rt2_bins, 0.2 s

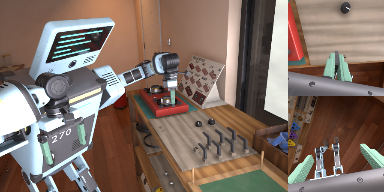R 352 -175 1110, 0 0 -100, 0 -100 0, 110. L 367 445 1057, 2 2 -100, 56 -83 0, 8. Base. Camera 929 -491 1479, -59 74 -33, 79 60 -8

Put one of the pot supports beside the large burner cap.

0 128 128 128 128 128 128 0 108 144 128 128 127 158 255 128 128 128
